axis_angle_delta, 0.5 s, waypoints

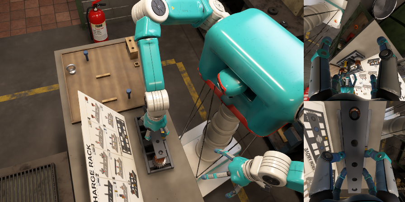R 444 -42 125, 0 1 -100, -46 89 1, 52, tips 0 -32 122, 33 0 122, 0 34 122, -32 0 122. L 351 231 188, 18 -36 -92, 33 90 -28, 126, tips 0 73 123, 73 0 123, 0 -73 123, -73 0 123. Camera 699 290 1005, -31 -43 -85, -85 53 3

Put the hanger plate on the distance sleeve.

right position: 0.0 0.1 -1.0; gripper: 3.7; thumb: 0.0 2.6 -1.2; index: -3.9 0.3 -2.1; middle: 0.2 -3.8 -2.0; ring: 3.7 0.3 -2.0
left position: 0.0 0.0 0.0
